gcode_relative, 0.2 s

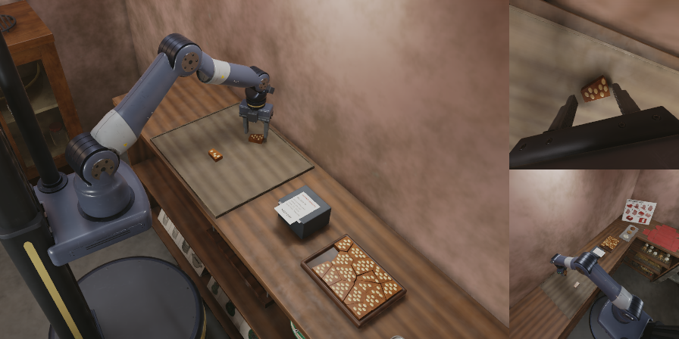R 635 116 45, 0 -1 -100, 67 -75 0, 63. Base. Camera -22 -1029 1130, 36 63 -69, 87 -49 0

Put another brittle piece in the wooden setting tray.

G91 G1 X-0.4 Y-1.3 Z0.1
